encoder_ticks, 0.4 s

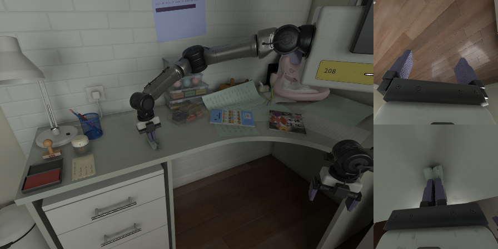R joints 11 77 -29 69 88 -76 -66, 351 -692 775, -10 9 -99, -76 64 14, 4. L joints 42 16 -76 103 44 -97 78, 379 -7 731, 0 0 -100, 0 100 0, 94. Torso joints 300. Camera 978 -250 1263, -80 -35 -49, -40 92 0
2168,2923,1723,2830,3044,1183,1292,4,2521,2228,1182,3216,2552,945,2935,94,300

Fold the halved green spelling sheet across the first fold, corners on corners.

2322,2827,1681,2660,3012,937,1201,6,2521,2229,1183,3217,2552,945,2935,94,300
